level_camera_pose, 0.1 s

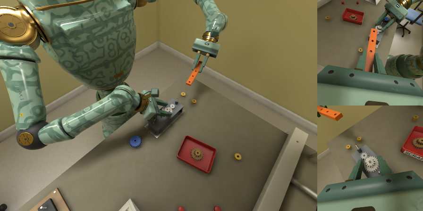R 34 515 344, 75 62 21, 28 -1 -96, 44. L 176 442 516, -37 65 -67, -88 0 48, 21. Base. Camera 588, 0 82 58, 100 0 0
R508629336575562521528499404044 L544610379463565433412500548021 B500500500

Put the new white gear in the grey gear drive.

R504618332576562519525499403044 L544610379463565433412500548015
